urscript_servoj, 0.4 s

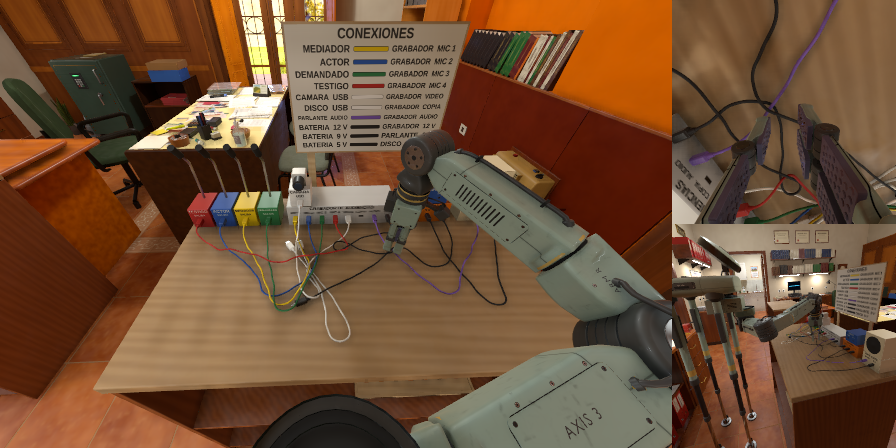R joints 76 95 -74 110 101 -97 -34, 669 -147 73, 9 6 -99, -94 34 -6, 26. Torso joints 617. Base. Head 0 41. Camera 240 0 505, 75 0 -66, 0 -100 0
servoj([1.3295, 1.6662, -1.2899, 1.9228, 1.7575, -1.6902, -0.6010])
rq_move(200)
set_torso([0.617])
set_base([0.000, 0.000, 0.0000])
set_head([0.0009, 0.7193])

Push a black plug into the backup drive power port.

servoj([1.3030, 1.6653, -1.2711, 2.0162, 1.7862, -1.7152, -0.7181])
set_torso([0.614])
set_base([0.000, 0.000, -0.0002])
